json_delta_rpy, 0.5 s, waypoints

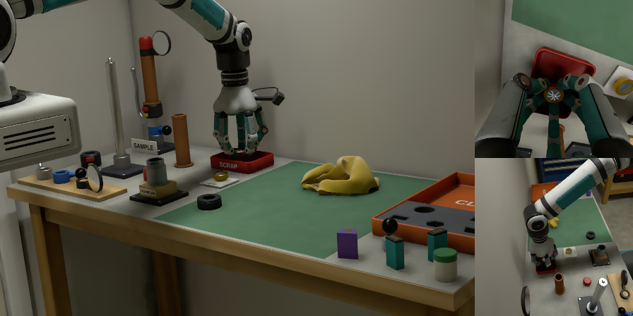R 738 243 37, 0 0 -100, -89 46 0, 28, tips 0 -22 146, 21 -7 146, 13 17 146, -12 17 147, -21 -7 146. Base. Camera -351 -1066 469, 61 75 -25, 76 -65 -8

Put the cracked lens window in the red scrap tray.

{"arm": {"position": {"x": -0.5, "y": 0.2, "z": -8.6}, "rotation": {"roll": 0.1, "pitch": -0.1, "yaw": 0.7}, "grip": 0.21, "thumb": {"thumb_x": 0.0, "thumb_y": -3.2, "thumb_z": 0.2}, "index": {"index_x": 3.1, "index_y": -0.7, "index_z": 0.3}, "middle": {"middle_x": 2.1, "middle_y": 3.0, "middle_z": 0.5}, "ring": {"ring_x": -2.0, "ring_y": 2.8, "ring_z": 0.6}, "little": {"little_x": -3.5, "little_y": -0.9, "little_z": 0.4}}, "base": {"forward": -0.3, "left": 0.0, "turn_left": 0.0}}
